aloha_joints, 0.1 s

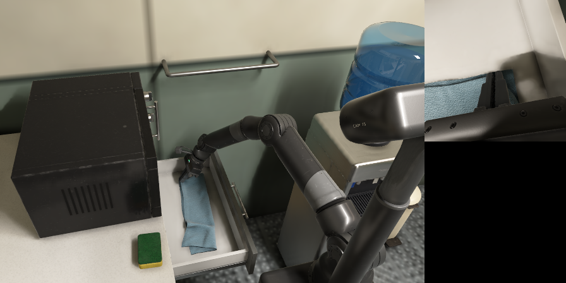R joints -9 70 19 69 19 35 92, 720 349 659, 2 50 -87, 100 -4 0, 4. Camera -358 540 1824, 73 -22 -65, -25 -97 4
[-0.162, 1.219, 0.327, 1.202, 0.338, 0.603, 1.598, 0.04]

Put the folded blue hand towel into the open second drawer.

[-0.164, 1.228, 0.325, 1.191, 0.337, 0.605, 1.598, 0.24]
